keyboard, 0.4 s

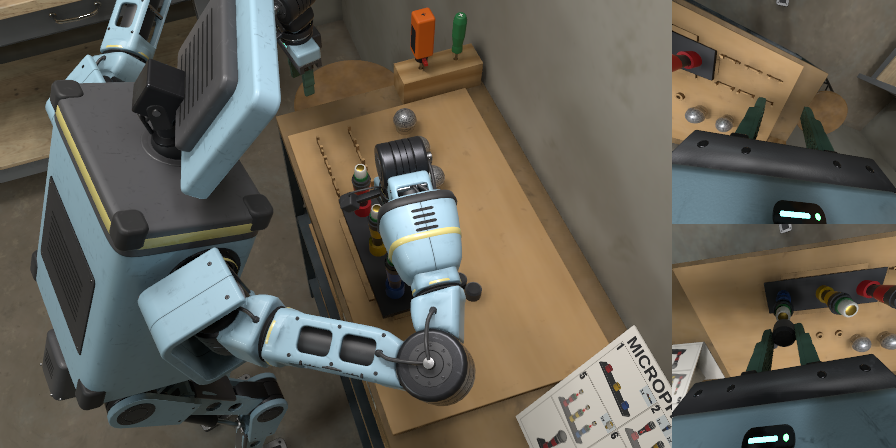R 43 1088 699, 0 100 -1, -40 1 92, 30. L -137 1083 1082, 0 100 0, -47 0 88, 50. Base. Camera 1291, -5 83 56, 100 6 0

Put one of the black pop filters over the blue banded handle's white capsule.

R> a9 f11 s3 x30
